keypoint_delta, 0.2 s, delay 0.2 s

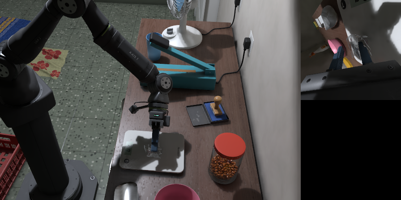R 19 884 671, -8 60 -79, 6 80 60, 40. Camera 1759, 0 70 72, 100 0 0

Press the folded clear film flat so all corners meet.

R504482533500509507499498502
